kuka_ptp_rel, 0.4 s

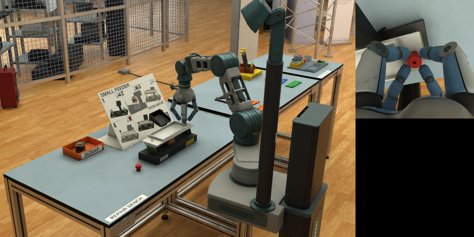R joints 61 -38 28 84 0 68 132, 540 -312 131, 0 0 -100, -91 -42 0, 31, tips 0 -25 157, 25 0 158, 0 25 157, -25 0 158. Torso joints 591. Base. Camera -512 1510 995, 47 -79 -38, -86 -51 0

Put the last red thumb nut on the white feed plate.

PTP_REL {A1 0.02, A2 -0.08, A3 -0.15, A4 0.21, A5 -0.02, A6 -0.06, A7 0.07}
GRIP(42.0)
SET_thumb({thumb_x 0.0, thumb_y 1.0, thumb_z 0.9})
SET_index({index_x -1.4, index_y 0.0, index_z -0.2})
SET_ring({ring_x 0.6, ring_y 0.0, ring_z 0.7})
